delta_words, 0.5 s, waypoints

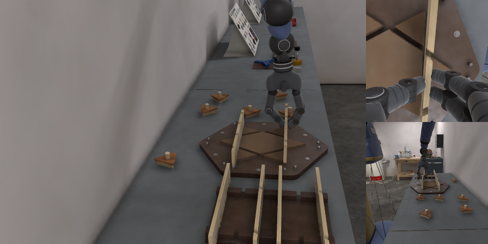R 299 571 1247, 7 100 -2, 97 -7 -22, 3, tips 0 -12 176, 15 13 177, -15 13 178. Camera 669, -3 40 92, 100 7 0

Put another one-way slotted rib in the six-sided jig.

R left 2 down 11 away 1 tipnear 1 ccw 1 close 3t500523488i500484493m500481492
